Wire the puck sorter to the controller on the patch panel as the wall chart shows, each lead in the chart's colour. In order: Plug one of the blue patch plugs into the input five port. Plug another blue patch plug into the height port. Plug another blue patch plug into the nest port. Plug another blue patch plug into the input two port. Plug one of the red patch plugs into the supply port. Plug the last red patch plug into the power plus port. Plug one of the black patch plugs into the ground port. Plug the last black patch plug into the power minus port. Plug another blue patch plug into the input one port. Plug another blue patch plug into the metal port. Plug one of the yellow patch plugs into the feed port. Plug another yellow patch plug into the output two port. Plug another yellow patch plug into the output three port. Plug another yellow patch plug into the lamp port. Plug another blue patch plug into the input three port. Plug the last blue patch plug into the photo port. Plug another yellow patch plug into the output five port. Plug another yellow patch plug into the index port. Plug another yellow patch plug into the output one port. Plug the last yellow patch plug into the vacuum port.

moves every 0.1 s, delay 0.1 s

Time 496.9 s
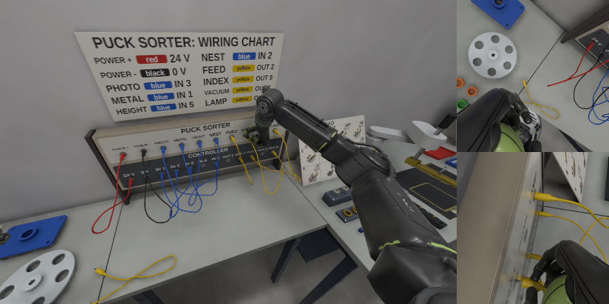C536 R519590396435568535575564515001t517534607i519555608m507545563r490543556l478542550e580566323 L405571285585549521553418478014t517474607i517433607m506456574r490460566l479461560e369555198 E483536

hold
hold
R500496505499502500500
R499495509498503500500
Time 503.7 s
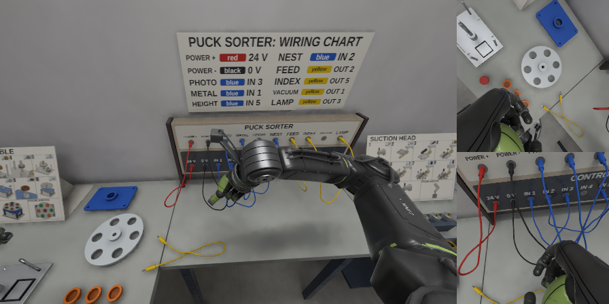C536 R488594324438577482528543586013t517527607i517567608m506543575r490541566l479540559e581570321 L405570285584549521553418477014t517474607i517433607m506456574r490460566l479461560e368555197 E483536

hold
hold
hold
hold
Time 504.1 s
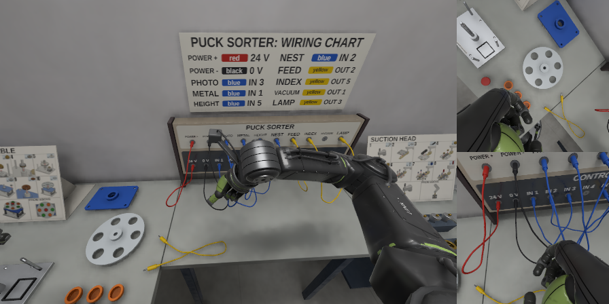C536 R488594324439577482528542586013t517527607i517567608m506543575r490541566l479540559e583570321 L405571285585549521553418478014t517474607i517433607m506456574r490460566l479461560e370555198 E483536

R496504495501500500500
R487511490502500499500
R476521482504500499500
R467529477506500498500
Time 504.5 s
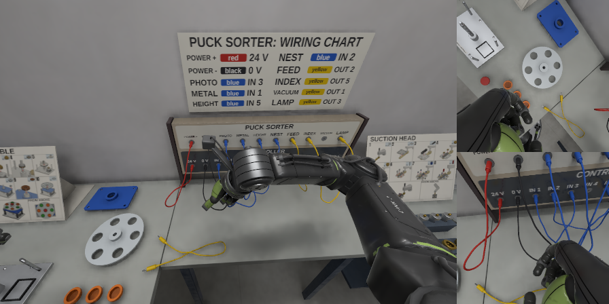C536 R483599320439578485529540587013t517527607i517567608m506543575r490541566l479540559e575573323 L405571285585549521553418478014t517474607i517433607m506456574r490460566l479461560e369555198 E483536

R460536472508500498500
R457540472509500498500e436523502 L501499499
R458541480510500497500e441519498
R460541492512501496500t500499500e447517494
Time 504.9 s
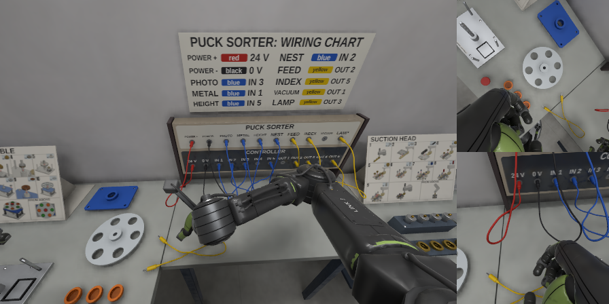C536 R465616310443582495530527592013t517527607i517567608m506543575r490541566l479540559e550583325 L405571285585549521553418478014t517474607i517433607m506456574r490460566l479461560e370555198 E483536

R464544508514501496500e457515491
R468545520515500495500e466513490
R474541523513500496500e473511490
R480534519510500497500
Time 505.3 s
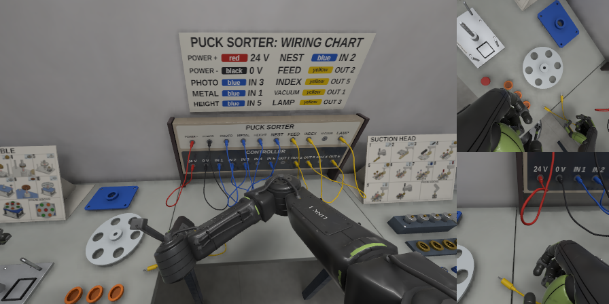C536 R450635316448585512531506595014t517526607i517567608m506543575r490541566l479540559e535588321 L405571285585549521553418478014t517474607i517433607m506456574r490460566l479461560e370555198 E483536

R487523512506500499500
R494514506503500499500e495511493
R499506502
hold
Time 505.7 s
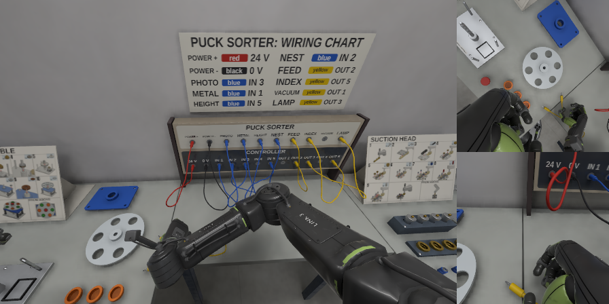C536 R446643320450585517531500595014t517526607i517567608m506543575r490541566l479540559e531593318 L405571285585549521553418478014t517474607i517433607m506456574r490460566l479461560e370555198 E483536

hold
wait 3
R501499501
hold
hold
